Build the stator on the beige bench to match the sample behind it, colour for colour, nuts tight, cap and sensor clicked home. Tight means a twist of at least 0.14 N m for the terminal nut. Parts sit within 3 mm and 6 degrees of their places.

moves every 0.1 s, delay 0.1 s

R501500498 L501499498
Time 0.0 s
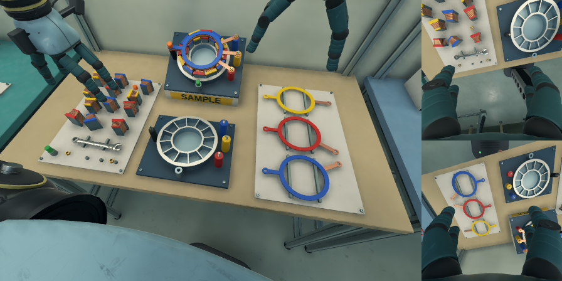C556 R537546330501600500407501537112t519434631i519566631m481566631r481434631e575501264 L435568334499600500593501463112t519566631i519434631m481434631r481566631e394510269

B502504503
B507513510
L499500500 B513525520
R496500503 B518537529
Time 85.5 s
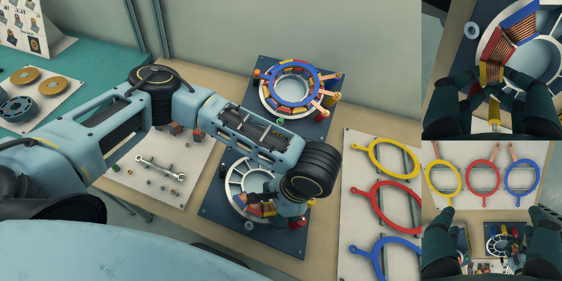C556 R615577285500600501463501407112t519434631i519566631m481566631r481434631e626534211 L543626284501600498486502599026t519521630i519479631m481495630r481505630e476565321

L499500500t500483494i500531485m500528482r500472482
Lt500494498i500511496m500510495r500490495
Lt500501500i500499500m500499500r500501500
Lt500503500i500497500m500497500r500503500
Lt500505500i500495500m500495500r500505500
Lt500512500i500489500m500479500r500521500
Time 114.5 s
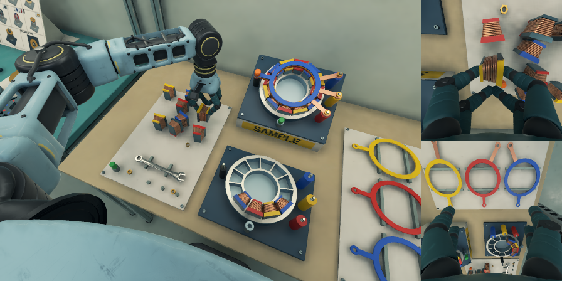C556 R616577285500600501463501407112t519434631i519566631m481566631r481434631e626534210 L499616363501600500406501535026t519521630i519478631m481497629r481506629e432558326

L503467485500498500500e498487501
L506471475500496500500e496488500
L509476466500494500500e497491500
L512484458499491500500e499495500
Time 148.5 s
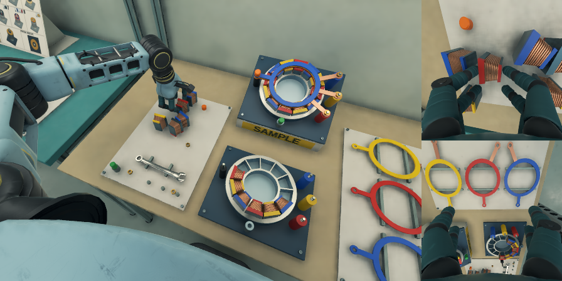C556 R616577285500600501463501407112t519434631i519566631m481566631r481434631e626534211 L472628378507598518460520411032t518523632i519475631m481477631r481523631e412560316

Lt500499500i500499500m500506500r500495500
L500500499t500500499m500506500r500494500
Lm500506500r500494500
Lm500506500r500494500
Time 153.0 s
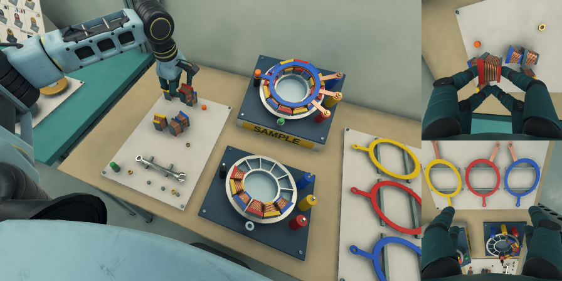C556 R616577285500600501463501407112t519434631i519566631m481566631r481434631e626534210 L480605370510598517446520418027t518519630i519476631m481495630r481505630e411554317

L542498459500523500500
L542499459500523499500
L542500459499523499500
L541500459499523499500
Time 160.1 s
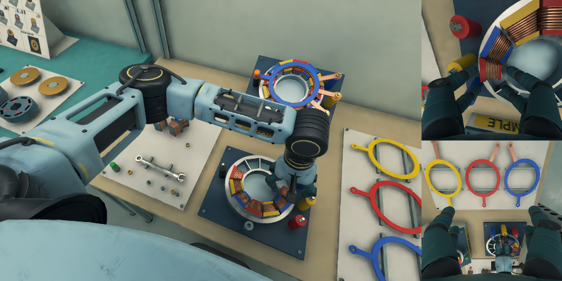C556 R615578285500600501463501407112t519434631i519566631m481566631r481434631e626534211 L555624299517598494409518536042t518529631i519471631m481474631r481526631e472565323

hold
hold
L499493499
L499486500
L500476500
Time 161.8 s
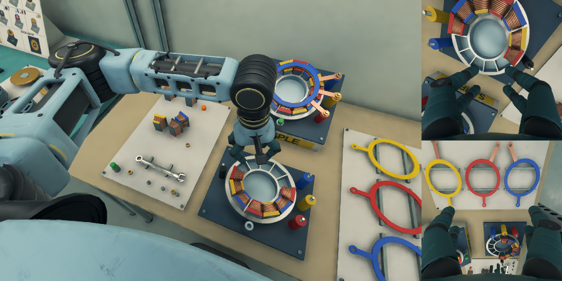C556 R616578285500600501463501407112t519434631i519566631m481566631r481434631e626534211 L526606317518598503402518490040t518528631i519472631m481472631r481528631e441558328

L444500530499475501500i500499500m500499500
L444500530499475501500
L445499530500475502500
L445499531500476502500
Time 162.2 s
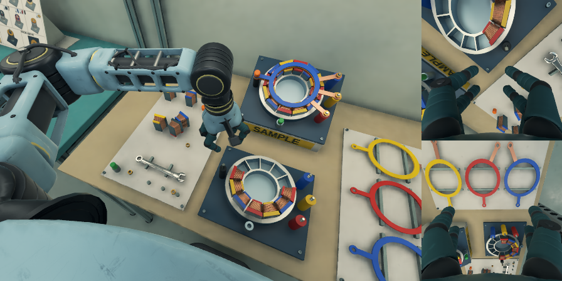C556 R616578285500600501463501407112t519434631i519566631m481566631r481434631e626534211 L511606325516598506407517467041t518528631i519472631m481472631r481528631e427557325

L446499531500476502500t500501500r500501500
L446500532500476501500
L446500532500475501500
L446500532500475501500
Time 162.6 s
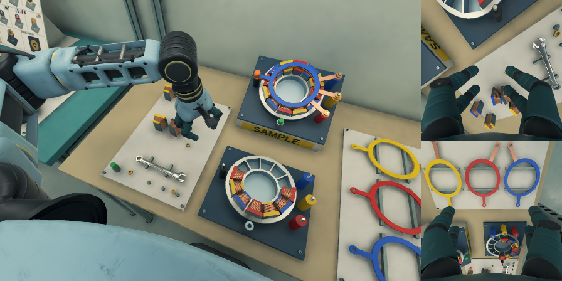C556 R616578285500600501463501407112t519434631i519566631m481566631r481434631e626534211 L492606337513599510421516441042t518529631i519471631m481472631r481528631e410556316

L446500532500475501500m500499500r500501500
L446500532500476501500
L446499533500476501500
L446499533500476501500
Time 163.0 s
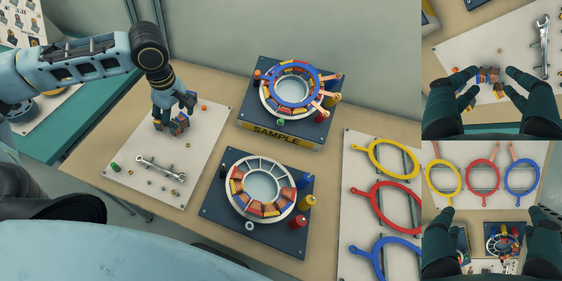C556 R616578285500600501463501407112t519434631i519566631m481566631r481434631e626534211 L476606347509599512439515423042t518529631i519471631m481471631r481529631e401554308

L448501532500476501500i500499500
L454506527500479501500
L462512522500482501500
L471518516500487501500
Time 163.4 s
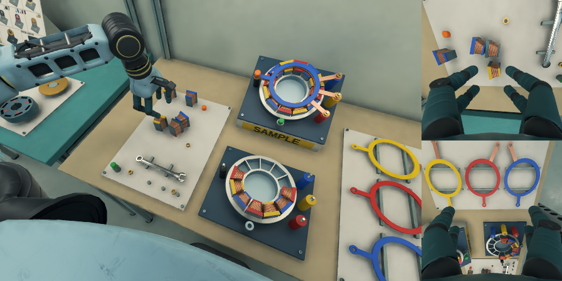C556 R616578285500600501463501407112t519434631i519566631m481566631r481434631e626534211 L461608357506599513458514410042t518529631i519471631m481471631r481529631e396552303

L478522512500490500500
L484521508501493500500
L489517505501495500500
L493510502
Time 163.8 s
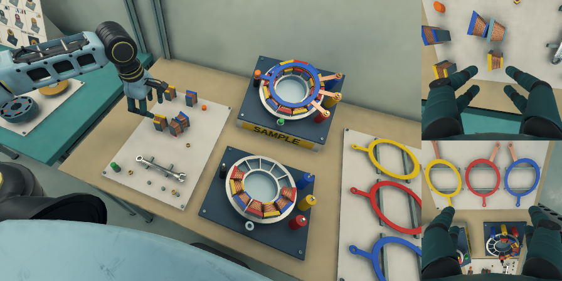C556 R616578285500600501463501407112t519434631i519566631m481566631r481434631e626534211 L455614360504599514467514407042t518529631i519471631m481471631r481529631e395553302

hold
hold
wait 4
L501500499
hold
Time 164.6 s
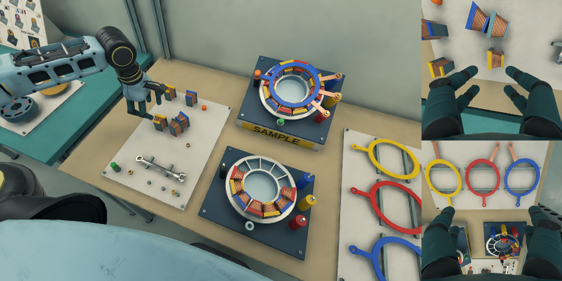C556 R616578285500600501463501407112t519434631i519566631m481566631r481434631e626534211 L454616361504599514468515406042t518529631i519471631m481471631r481529631e395553301

hold
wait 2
L500503498
L501507497500499500500
L501513496
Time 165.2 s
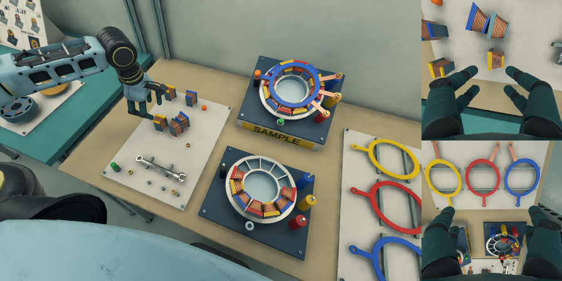C556 R616578285500600501463501407112t519434631i519566631m481566631r481434631e626534211 L454616361504599514468515406042t518529631i519471631m481471631r481529631e395554302

L501518496
L500520497
L500520497
L499519498
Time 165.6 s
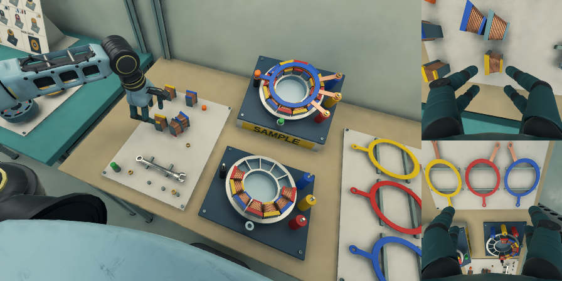C556 R616578285500600501463501407112t519434631i519566631m481566631r481434631e626534211 L455621360504599514469515406042t518529631i519471631m481471631r481529631e395554302

L499518498
L499515499
L500512499
L500508499
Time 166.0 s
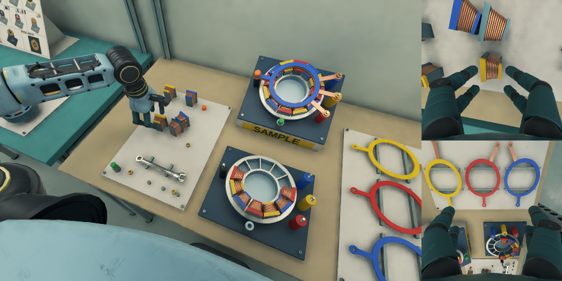C556 R616578285500600501463501407112t519434631i519566631m481566631r481434631e626534211 L455627360504599514469515406042t518529631i519471631m481471631r481529631e396556302

hold
L500501499
hold
hold
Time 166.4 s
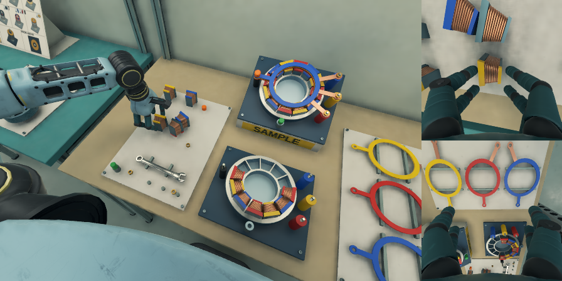C556 R616578285500600501463501407112t519434631i519566631m481566631r481434631e626534211 L455629360504599514469515406042t518529631i519471631m481471631r481529631e396556302

Lt500495500i500505500m500505500r500495500
hold
Lt500495500i500505500m500505500r500495500
Lt500495500i500505500m500505500r500495500
Lt500495500i500502500m500505500r500495500
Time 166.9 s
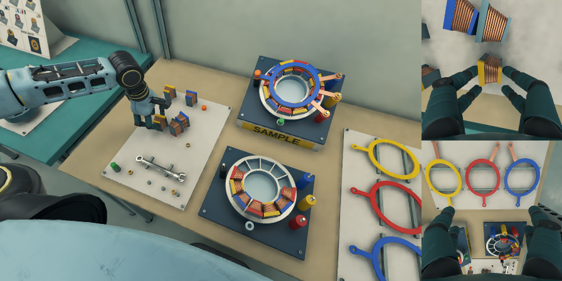C556 R616578285500600501463501407112t519434631i519566631m481566631r481434631e626534211 L455629360504599514469515406033t518524631i519475631m481476631r481525631e396556302

Lt500495500i500499500m500505500r500495500
Lt500500499m500505500r500495500
Lm500505500r500495500
Lt500501500i500501500m500505500r500495500
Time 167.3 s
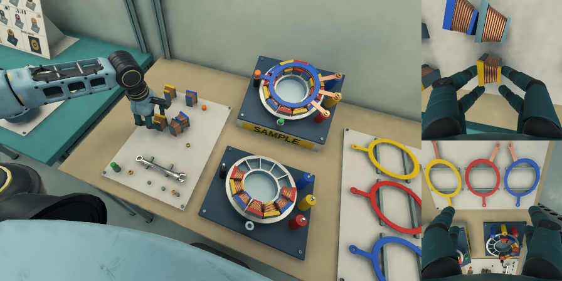C556 R616578285500600501463501407112t519434631i519566631m481566631r481434631e626534211 L455629360504599514469515406033t518522631i519474631m481482631r481518631e396556302

Lm500505500r500495500
Lm500505500r500495500
Lm500505500r500495500
Lm500505500r500495500
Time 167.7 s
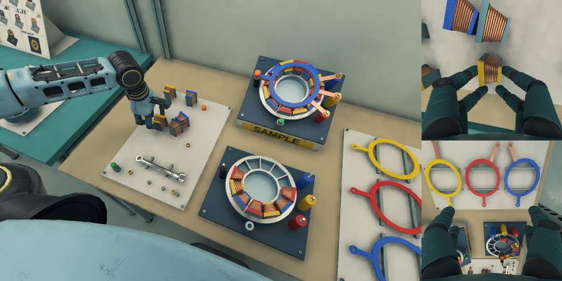C556 R616578285500600501463501407112t519434631i519566631m481566631r481434631e626534211 L455629360504599514469515406033t518523631i519474631m481487631r481513631e396556302

Lm500505500r500495500
Lm500505500r500495500
Lm500505500r500495500
Lt500499500i500501500m500503500r500497500
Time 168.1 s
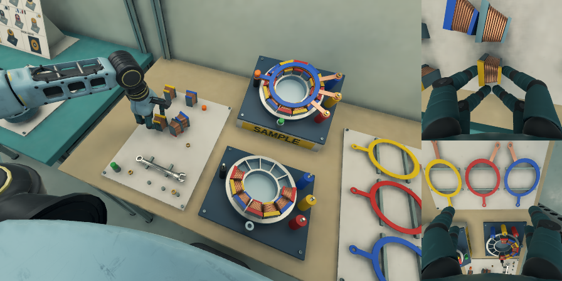C556 R616578285500600501463501407112t519434631i519566631m481566631r481434631e626534211 L455629360504599514469515406033t518523632i519474631m481493631r481507631e396556302

Lt500488496i500517495m500514493r500487493
Lt500479491i500531487m500526483r500474483
Lt500473487i500540479m500534474r500466474
hold
L500497499
L500495499t500476489
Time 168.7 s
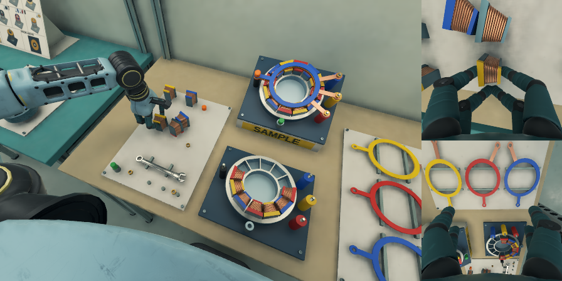C556 R616578285500600501463501407112t519434631i519566631m481566631r481434631e626534211 L455629360504599514469515406027t518519630i519476631m481495630r481505630e396556302

L500491499
L500487499
L501484499
L501481499
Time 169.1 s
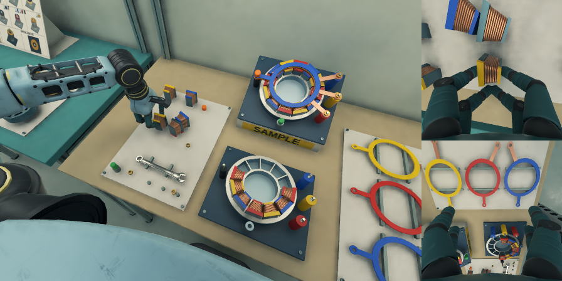C556 R616578285500600501463501407112t519434631i519566631m481566631r481434631e626534210 L455627360504599514469515406027t518519630i519476631m481495630r481505630e396556302

L500483499
L500485499
L499490499
L500493499
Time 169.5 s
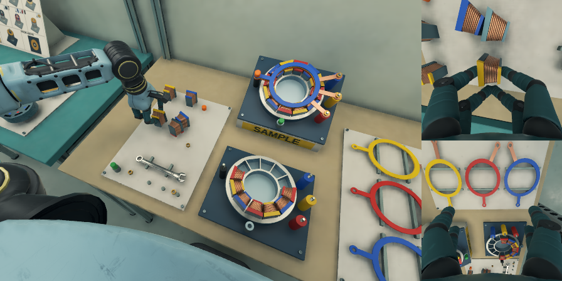C556 R616578285500600501463501407112t519434631i519566631m481566631r481434631e626534211 L455622360504599514469515406027t518519630i519476631m481495630r481505630e395555302

hold
hold
hold
L499493498
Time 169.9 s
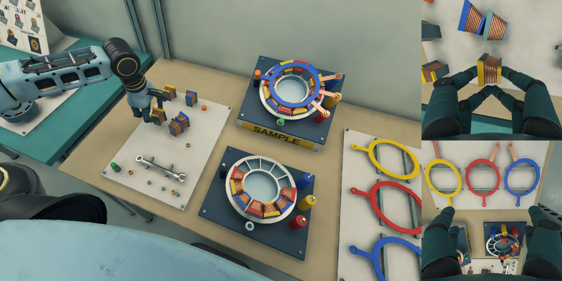C556 R616578285500600501463501407112t519434631i519566631m481566631r481434631e626534211 L455621360504599514469515406027t518519630i519476631m481495630r481505630e395555302

L499486499
L499477499
L501471498
L506467495500502500500
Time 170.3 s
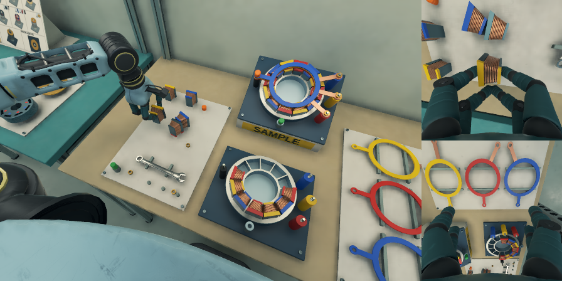C556 R616578285500600501463501407112t519434631i519566631m481566631r481434631e626534211 L455616360504599514469515406027t518519630i519476631m481495630r481505630e395554301

L514466491500505500500
L523470486500508500500
L532476482500511500500
L540484478500513500500
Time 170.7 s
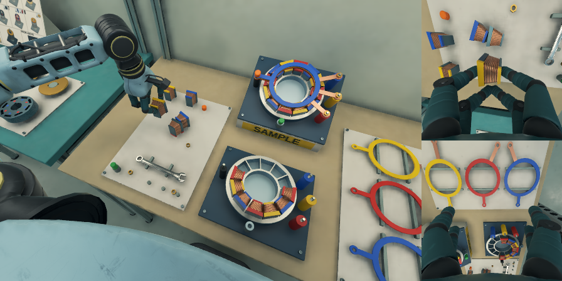C556 R616578285500600501463501407112t519434631i519566631m481566631r481434631e626534211 L461607356505599514462515409027t518519630i519476631m481495630r481505630e396553303

L546491475500515500500
L550496472500516500500
L552499471500517500500
L552499471500517499500e529507525
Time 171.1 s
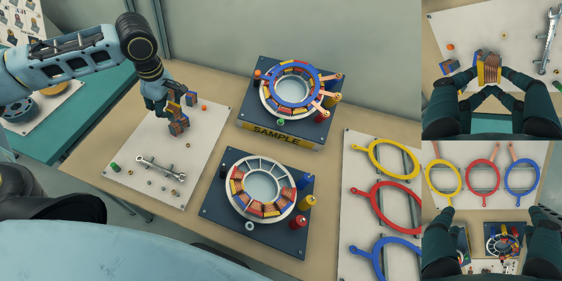C556 R616578285500600501463501407112t519434631i519566631m481566631r481434631e626534211 L476605349506599513448515416027t518519630i519476631m481495630r481505630e402555309

L552499471500517499500e531506525
L551498471500517499500
L551498470499517499500
L551498471499517499500
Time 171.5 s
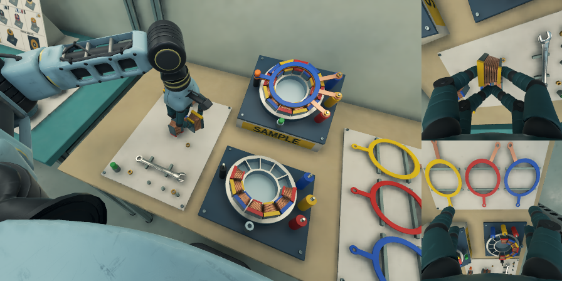C556 R616577285500600501463501407112t519434631i519566631m481566631r481434631e626534211 L492605340509599512433515427027t518519630i519477631m481495630r481505630e412557317

L552498472500517500500
L552498472500517500500
L552498472500517499500
L551498472500517499500i500539478
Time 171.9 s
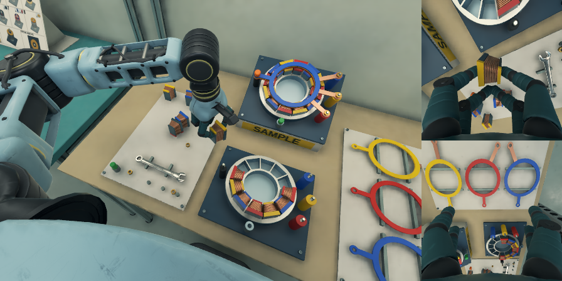C556 R616577285500600501463501407112t519434631i519566631m481566631r481434631e626534211 L508605332510599510421514440027t518519630i519477631m481495630r481505630e426560324

L550499472500517499500
L550500472500517499500e551500510
L550500472500516499500
L551499472500516499500
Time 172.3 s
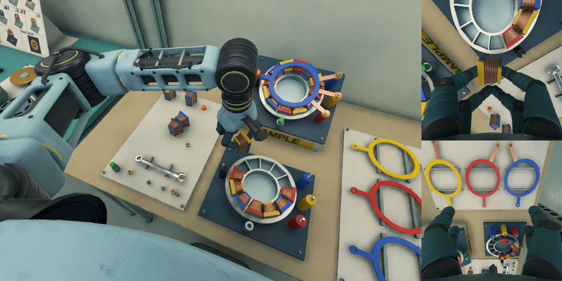C556 R616577285500600501463501407112t519434631i519566631m481566631r481434631e626534211 L524605323512599508412514455026t518519630i519477631m481495630r481505630e442560327

L551498472500517499500
L551498472500517499500
L550498472500517499500
L547500474500516499500
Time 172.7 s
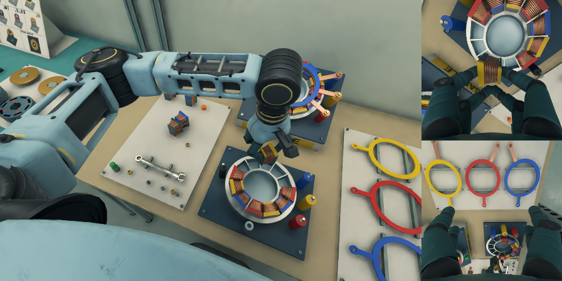C556 R615577285500600501463501407112t519434631i519566631m481566631r481434631e626534211 L539605316513599505406514470026t518519630i519477631m481495630r481505630e455560328

L542503477500514499500
L533508482500510499500
L522513488500507499500
L511518493
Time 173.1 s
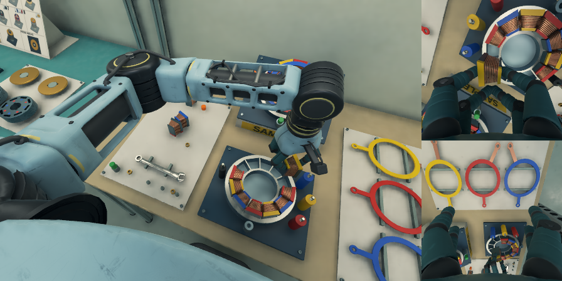C556 R615577285500600501463501407112t519434631i519566631m481566631r481434631e625534211 L552607308513599503402514484026t518519630i519477631m481495630r481505630e471561324

L503522496
L499524498
L498524498
L498520499500500499500
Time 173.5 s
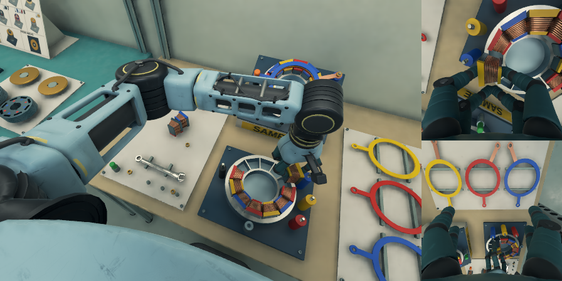C556 R615577285500600501463501407112t519434631i519566631m481566631r481434631e626534211 L554615308514599503402514486026t518519630i519477631m481495630r481505630e471564323

L498515498
L498509499
L498504499
hold
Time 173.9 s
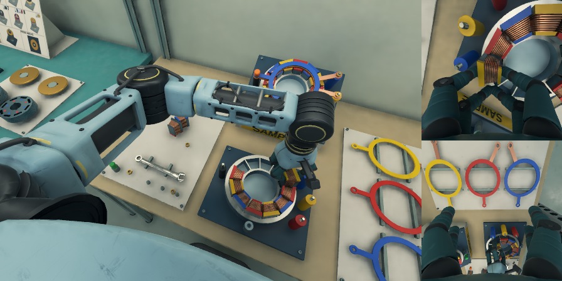C556 R615577285500600501463501407112t519434631i519566631m481566631r481434631e626534211 L554619307514599503402515486026t518519630i519477631m481495630r481505630e471566323

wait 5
L497498499
hold
hold
hold
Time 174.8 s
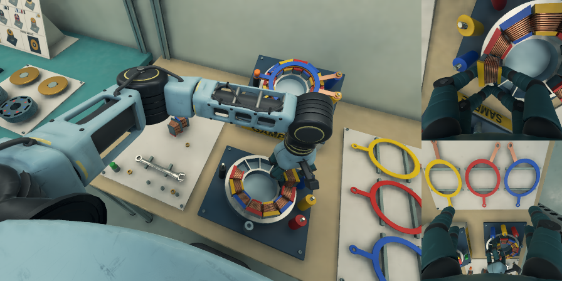C556 R615577285500600501463501407112t519434631i519566631m481566631r481434631e626534211 L553619307514599503402515486026t518519630i519477631m481495630r481505630e470567323

L499499500
Lt501477490i499539478
hold
hold
L498499499
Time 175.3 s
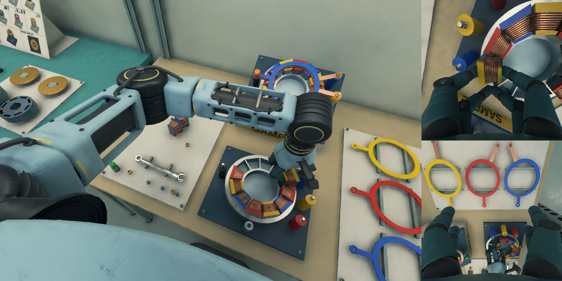C556 R615577285500600501463501407112t519434631i519566631m481566631r481434631e626534211 L553619307514599503402515486026t519519630i519477631m481495630r481505630e471567323

L498500498501500500500
L498501498
L498502498
L498503499
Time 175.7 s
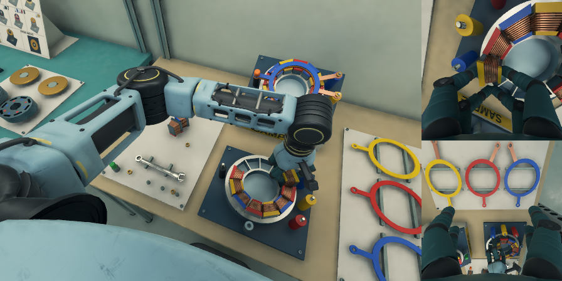C556 R615577285500600501463501407112t519434631i519566631m481566631r481434631e626534211 L553620307514599504402515486026t519519630i519477631m481495630r481505630e471567323

hold
hold
L498501499
hold
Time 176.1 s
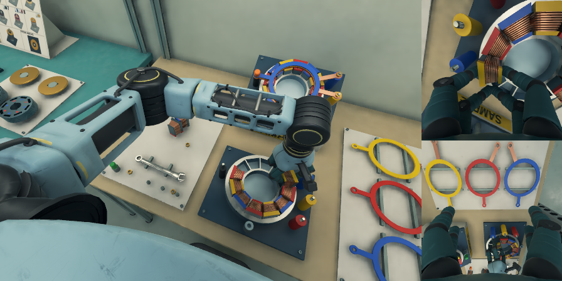C556 R615577285500600501463501407112t519434631i519566631m481566631r481434631e626534211 L553621307514599504402515486026t519520630i519477631m481495630r481505630e471567323

hold
hold
hold
L500500499e502497500
L500502499
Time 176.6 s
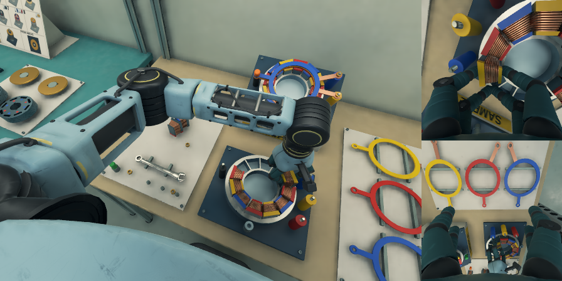C556 R615577285500600501463501407112t519434631i519566631m481566631r481434631e626534211 L553621307514599504402514486026t519520630i519477631m481495630r481505630e470567323

L500504499
L499506499499500500500
L499507499
L499508499
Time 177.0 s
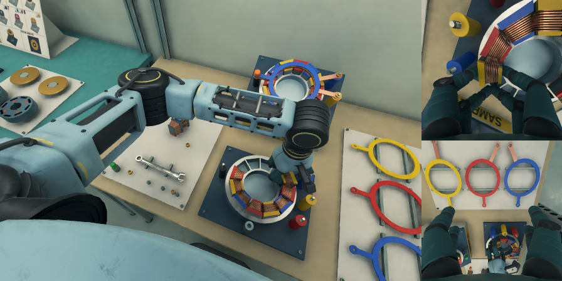C556 R615577285500600501463501407112t519434631i519566631m481566631r481434631e626534211 L553623307514599504402514487026t519520630i519477631m481495630r481505630e471567323

L499507499
L499505499
hold
hold
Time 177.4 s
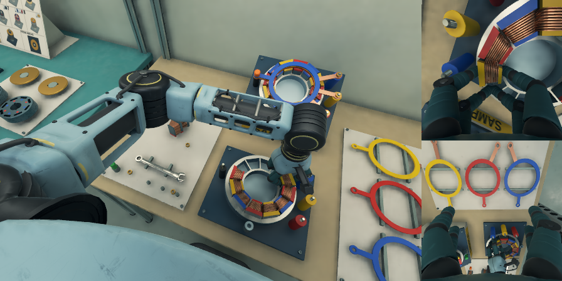C556 R615577285500600501463501407112t519434631i519566631m481566631r481434631e626534211 L553625307514599503402514487026t519520630i519477631m481495630r481505630e471568322

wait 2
L499500499t500488496i501522492m500518490r500482490
Lt500499500i500499500m500501500r500501500
Lt500502500i500498500m500498500r500502500
Lt500504500i500496500m500496500r500504500
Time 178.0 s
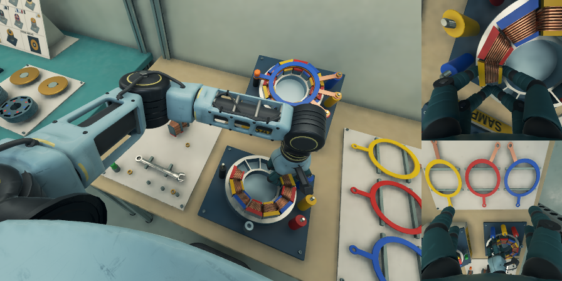C556 R615577285500600501463501407112t519434631i519566631m481566631r481434631e626534211 L553626307514599503402514487028t519521631i519477631m481495630r481506630e471569322

Lt500510500i500492500m500485500r500514500
Lt500511500i500490499m500481500r500518500
Lt500505500i500494500m500483500r500517500
Lt500498500i500501500m500489500
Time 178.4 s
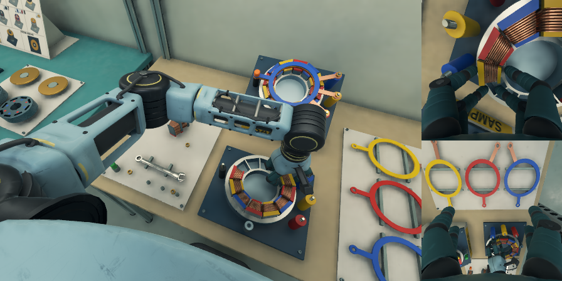C556 R615577285500600501463501407112t519434631i519566631m481566631r481434631e626534211 L553626307514599503402514486046t519531631i519469631m481480631r481520631e471569322

Lr500505500
hold
Li500502500
Li500503500
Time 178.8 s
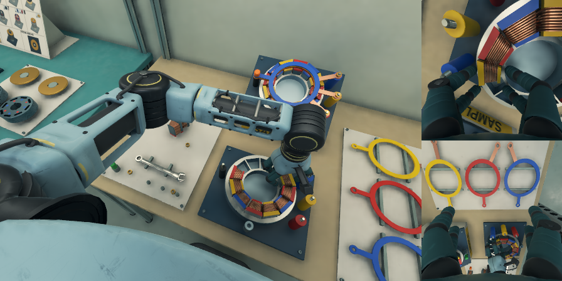C556 R615577285500600501463501407112t519434631i519566631m481566631r481434631e626534211 L553626307514599503402514486041t519527631i519471631m481473631r481527631e471569322

hold
hold
L499493499
L499486499
L499477499
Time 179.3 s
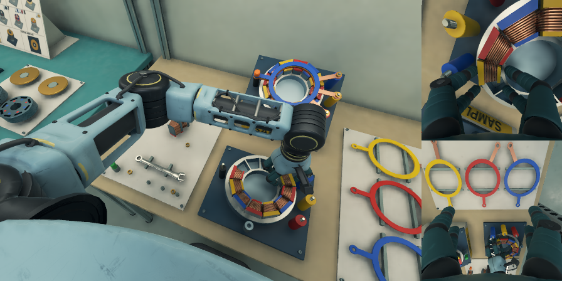C556 R615577285500600501463501407112t519434631i519566631m481566631r481434631e626534211 L553624307514599503402514486039t519527631i519472631m481473631r481527631e471568322

L498470500
L495466503501498500500
L491465507500497501500
L486465514500494501500
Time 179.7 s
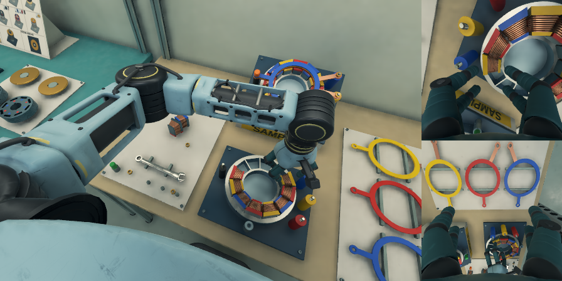C556 R615577285500600501463501407112t519434631i519566631m481566631r481434631e626534211 L552615308514599504402514485039t519527631i519472631m481473631r481527631e470564324

L481468520500491501500
L473477529500488502500
L466487535499486502500t499501500m500499500r500501500e470491508
L461494540499484502500
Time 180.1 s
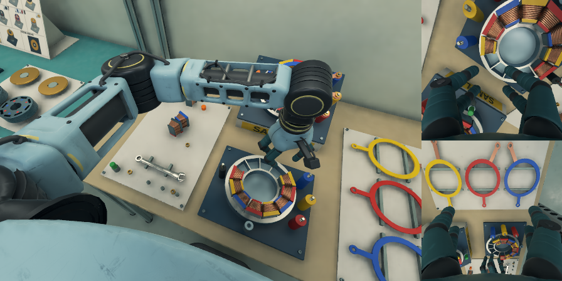C556 R615577285500600501463501407112t519434631i519566631m481566631r481434631e626534211 L545607316512599505404513474039t519527631i519472631m481473631r481527631e464561326

L458497542499483502500
L457498543499483502500
L458499543499483503500i500499500
L459499544499483503500
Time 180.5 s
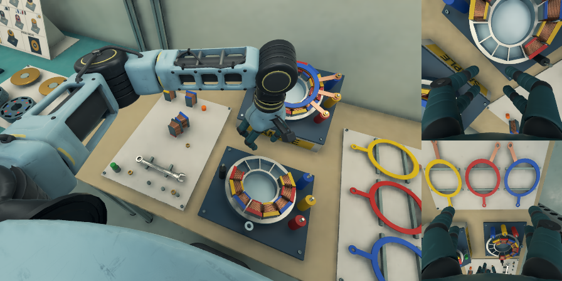C556 R615578285500600501463501407112t519434631i519566631m481566631r481434631e626534211 L533607329509599505410511457040t518528631i519472631m481472631r481528631e452561328

L459499545499483502500
L459500545499483502500
L459500545499483502500m500499500r500501500
L459500545499483502500
